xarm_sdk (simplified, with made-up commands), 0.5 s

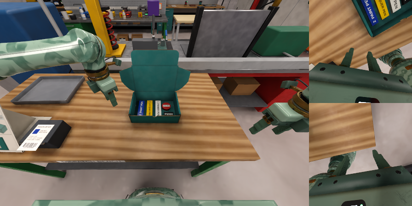R 316 -382 173, 1 -1 -100, -1 -100 1, 70. L 450 183 181, 0 -1 -100, -71 -71 0, 41. Base. Head 0 48. Camera 148 0 502, 67 0 -75, 0 -100 0
right.set_servo_cartesian([315.8, -382.4, 172.7, 179.6, -0.5, -0.6])
right.set_gripper_position(543)
left.set_servo_cartesian([449.9, 183.3, 180.9, 179.9, -0.4, -44.9])
left.set_gripper_position(313)
base.move(0.0, 0.0, 0.0)
head.move(0.0, 48.3)

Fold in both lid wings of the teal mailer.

right.set_servo_cartesian([366.2, -343.5, 192.6, 179.7, -0.1, 17.9])
right.set_gripper_position(512)
left.set_servo_cartesian([508.1, 191.7, 228.7, 179.1, 0.2, -65.2])
left.set_gripper_position(429)
base.move(0.1, -0.2, 0.0)
